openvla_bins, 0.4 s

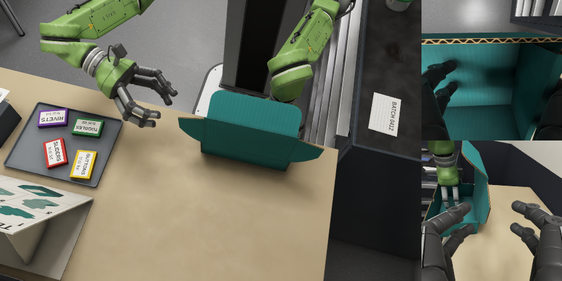R -108 -73 770, 82 56 9, -41 69 -59, 56, tips 18 -36 146, 18 36 146, -18 36 146, -18 -35 146. L 163 -8 936, 1 54 84, 96 22 -15, 98, tips 18 57 147, 18 -57 145, -18 -61 147, -18 58 146. Base. Camera 841, 2 -47 -88

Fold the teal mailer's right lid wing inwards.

110 163 142 172 143 117 114 128 128 128 128 128 128 128 128 128 128 128 128 128 128 128 128 128 128 193 128 128 128 128 128 128 128 128 128 128 128 128 128 128 128
